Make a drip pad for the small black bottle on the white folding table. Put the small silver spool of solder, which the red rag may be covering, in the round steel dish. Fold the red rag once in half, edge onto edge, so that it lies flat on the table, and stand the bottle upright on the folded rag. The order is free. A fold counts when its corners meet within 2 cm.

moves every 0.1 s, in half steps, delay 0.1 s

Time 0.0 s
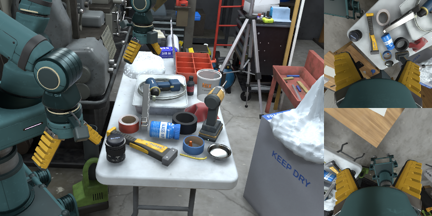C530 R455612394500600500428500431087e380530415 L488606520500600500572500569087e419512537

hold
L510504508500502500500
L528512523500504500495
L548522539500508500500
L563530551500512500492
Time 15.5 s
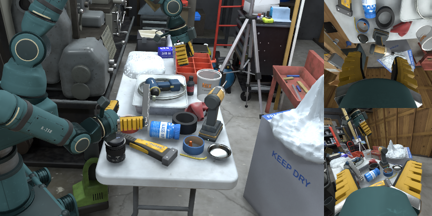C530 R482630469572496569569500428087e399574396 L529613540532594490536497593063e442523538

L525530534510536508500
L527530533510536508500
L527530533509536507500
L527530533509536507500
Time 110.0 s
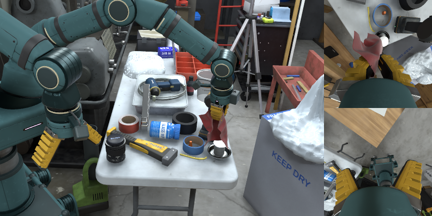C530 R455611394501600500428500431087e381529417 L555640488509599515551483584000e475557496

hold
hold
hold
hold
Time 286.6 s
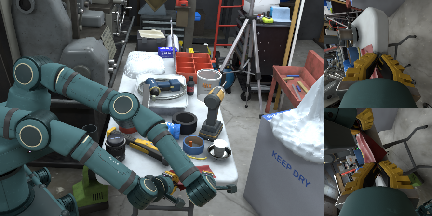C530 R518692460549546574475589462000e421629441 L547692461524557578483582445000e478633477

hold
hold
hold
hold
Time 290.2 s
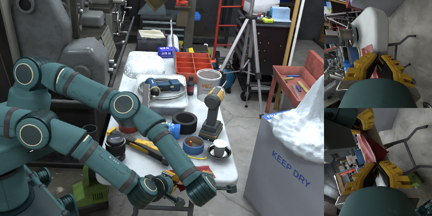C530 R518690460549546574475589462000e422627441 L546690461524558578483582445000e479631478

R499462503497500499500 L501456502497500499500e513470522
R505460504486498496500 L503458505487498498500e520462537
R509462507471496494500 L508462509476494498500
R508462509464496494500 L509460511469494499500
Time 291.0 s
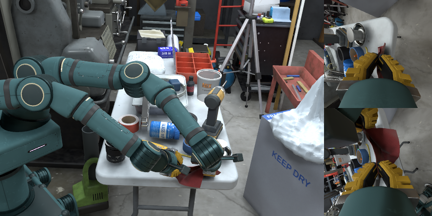C530 R520673463551567554485569429000e421604455 L549672463522579557488560421000e485612497

R508462509465496493500 L510464508469494499500
R508462509465496493500 L507462508469496499500
R509462511463496492500 L507460508471496498500e501476553
R509462511463496492500 L510460508471494498500
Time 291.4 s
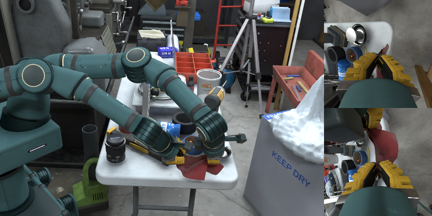C530 R522664465554576536491548413000e419598465 L551664465521590539492541409000e486605509

R510462508464496494500 L510464508469494499500
R510460508463496492500 L509460507468496498500
R508462509463496492500 L507462508471496498500
R508462509463496492500 L508462509471496498500
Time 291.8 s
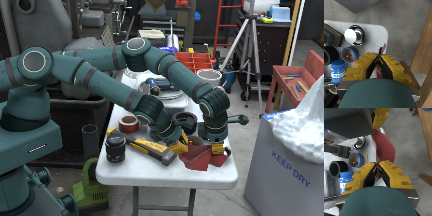C530 R524655467558580516496522403000e416595475 L552655467521596519496520402000e485600519

R508464509466496494500 L509464507471496498500
R506478506481498495500 L505478504483496499500
hold
R501502497
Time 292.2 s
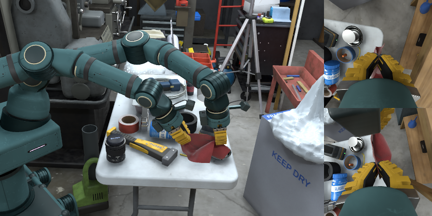C530 R525650468560580505498507400000e414596481 L553650468521598506498507400000e484598525

L500502500
L500500500
R500500500
hold
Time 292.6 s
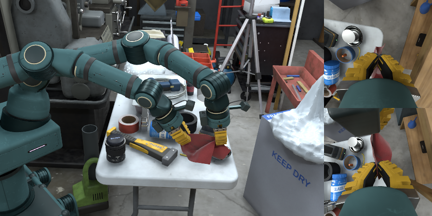C530 R525650468560580505498507400000e414596481 L554650468521598506499507400000e484598525

hold
hold
hold
hold
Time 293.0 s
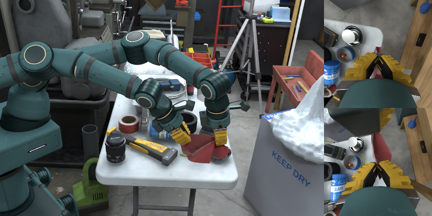C530 R525650468560580505498507400000e414596481 L554650468521598506499507400000e484598525

hold
hold
hold
hold
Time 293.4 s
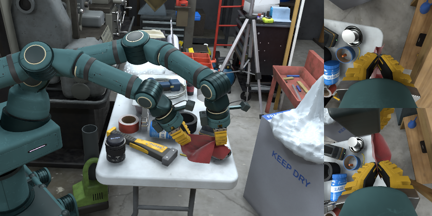C530 R525650468560580505498507400000e414596481 L554650468521598506499507400000e484598525

hold
hold
hold
hold
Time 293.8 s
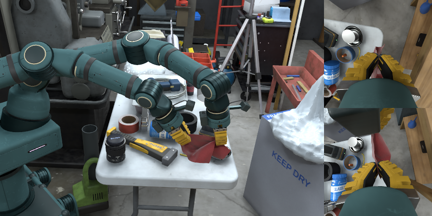C530 R525650468560580505498507400000e414596481 L554650468521598506499507400000e484598525

hold
hold
hold
hold
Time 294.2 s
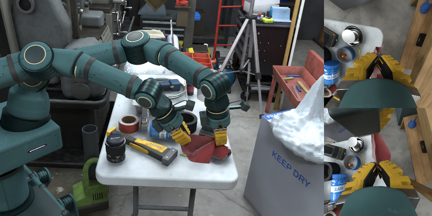C530 R525650468560580505498507400000e414596481 L554650468521598506499507400000e484598525

hold
hold
hold
hold
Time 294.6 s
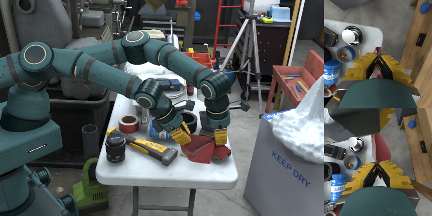C530 R525650468560580505498507400000e414596481 L554650468521598506499507400000e484598525

hold
hold
hold
hold
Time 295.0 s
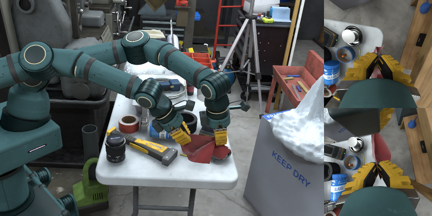C530 R525650468560580505498507400000e414596481 L554650468521598506499507400000e484598525

hold
hold
hold
hold
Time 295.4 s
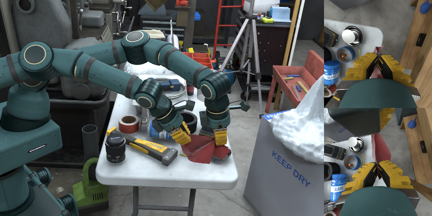C530 R525650468560580505498507400000e414596481 L554650468521598506499507400000e484598525

hold
hold
hold
hold
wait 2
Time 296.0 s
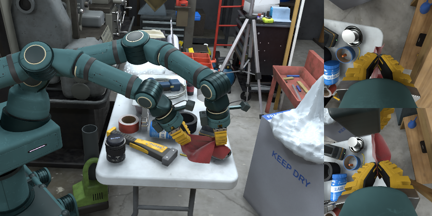C530 R525650468560580505498507400000e414596481 L554650468521598506499507400000e484598525

hold
hold
hold
hold
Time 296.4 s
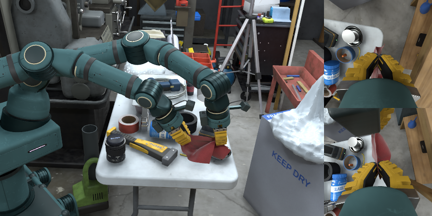C530 R525650468560580505498507400000e414596481 L554650468521598506499507400000e484598525

hold
hold
hold
hold
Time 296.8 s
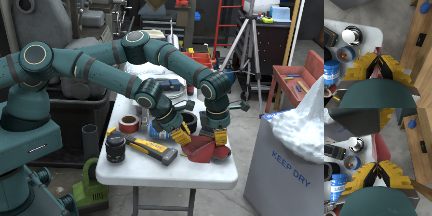C530 R525650468560580505498507400000e414596481 L554650468521598506499507400000e484598525

hold
hold
hold
hold
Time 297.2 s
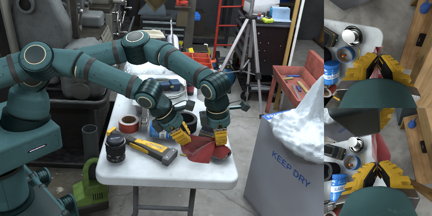C530 R525650468560580505498507400000e414596481 L554650468521598506499507400000e484598525

hold
hold
hold
hold
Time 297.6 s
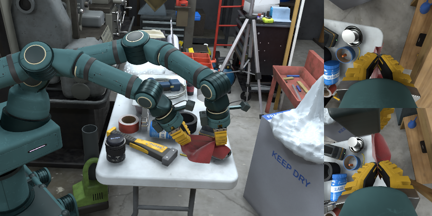C530 R525650468560580505498507400000e414596481 L554650468521598506499507400000e484598525

hold
hold
hold
hold
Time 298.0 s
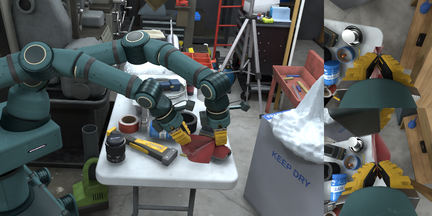C530 R525650468560580505498507400000e414596481 L554650468521598506499507400000e484598525

hold
hold
hold
hold
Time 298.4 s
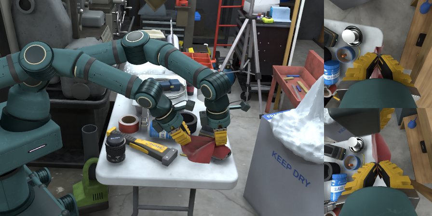C530 R525650468560580505498507400000e414596481 L554650468521598506499507400000e484598525

hold
hold
hold
hold
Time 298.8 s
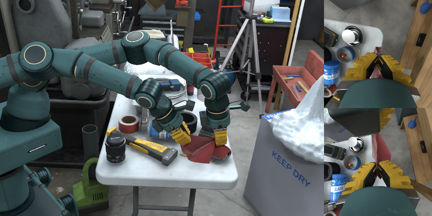C530 R525650468560580505498507400000e414596481 L554650468521598506499507400000e484598525

hold
hold
hold
hold
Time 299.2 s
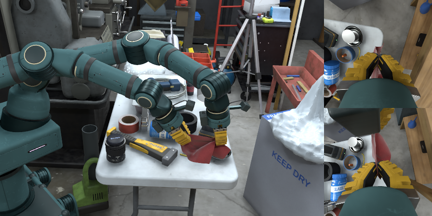C530 R525650468560580505498507400000e414596481 L554650468521598506499507400000e484598525

hold
hold
hold
hold
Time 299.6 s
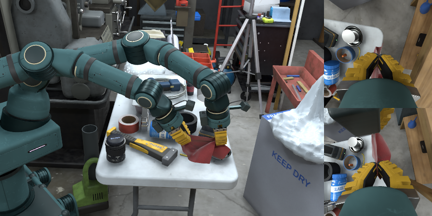C530 R525650468560580505498507400000e414596481 L554650468521598506499507400000e484598525

hold
hold
hold
hold
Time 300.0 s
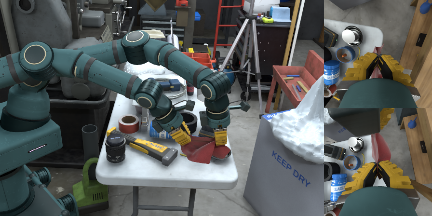C530 R525650468560580505498507400000e414596481 L554650468521598506499507400000e484598525

hold
hold
hold
hold
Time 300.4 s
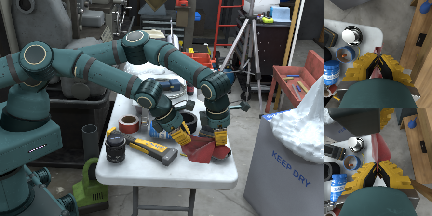C530 R525650468560580505498507400000e414596481 L554650468521598506499507400000e484598525

hold
hold
hold
hold
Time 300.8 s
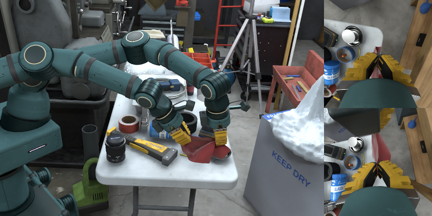C530 R525650468560580505498507400000e414596481 L554650468521598506499507400000e484598525

hold
hold
hold
hold
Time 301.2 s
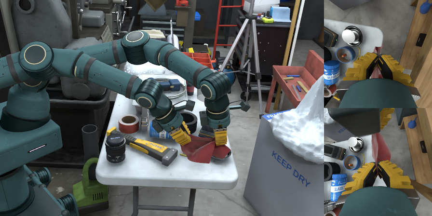C530 R525650468560580505498507400000e414596481 L554650468521598506499507400000e484598525

hold
hold
hold
hold
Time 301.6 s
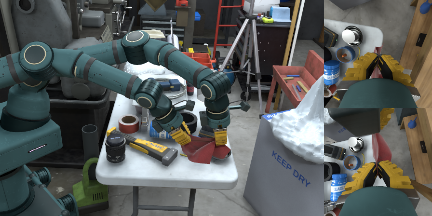C530 R525650468560580505498507400000e414596481 L554650468521598506499507400000e484598525

hold
hold
hold
hold
